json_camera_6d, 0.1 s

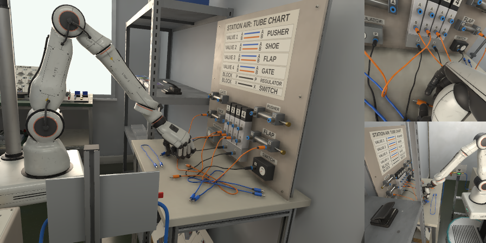R -14 166 1167, 1 87 49, 95 13 -27, 10, tips 25 45 154, 25 90 156, 9 62 105, -14 57 93, -30 55 84. Base. Camera 1311, 8 -97 -24
{"arm": {"position": [-0.014, 0.166, 1.167], "rotation": [0.298, -0.469, 0.831, 0.954, 0.135, -0.267], "gripper": 0.010, "thumb": [0.025, 0.045, 0.154], "index": [0.025, 0.090, 0.156], "middle": [0.009, 0.062, 0.105], "ring": [-0.014, 0.057, 0.093], "little": [-0.030, 0.055, 0.084]}, "base": [0.000, 0.000, 0.000]}

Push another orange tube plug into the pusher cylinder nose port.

{"arm": {"position": [-0.013, 0.171, 1.168], "rotation": [0.299, -0.470, 0.830, 0.954, 0.134, -0.268], "gripper": 0.000, "thumb": [0.025, 0.051, 0.152], "index": [0.026, 0.083, 0.153], "middle": [0.009, 0.062, 0.103], "ring": [-0.014, 0.057, 0.092], "little": [-0.030, 0.055, 0.082]}, "base": [0.000, 0.000, 0.000]}
